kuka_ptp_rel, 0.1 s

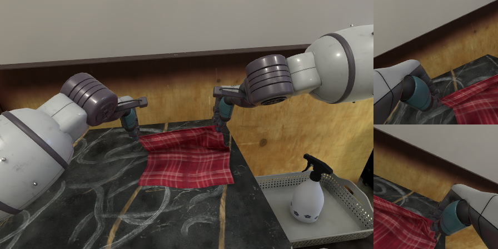R joints 132 34 -101 120 -140 74 -78, 738 35 879, 21 17 -96, 98 -4 20, 0, tips 22 50 154, 31 64 155, 6 60 154. L joints 74 60 -33 120 43 -68 51, 763 289 860, 22 -17 -96, -98 -5 -21, 0, tips 20 -49 154, 25 -65 155, 9 -56 79. Torso joints 289. Camera 159 195 1228, 86 -9 -50, -12 -99 -3

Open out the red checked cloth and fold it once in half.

R: PTP_REL {A1 -1.00, A2 -0.03, A3 -1.00, A4 2.35, A5 -3.43, A6 2.12, A7 2.38}
R: GRIP(0.2)
L: PTP_REL {A1 -2.44, A2 1.78, A3 0.16, A4 2.13, A5 -2.17, A6 2.20, A7 2.07}
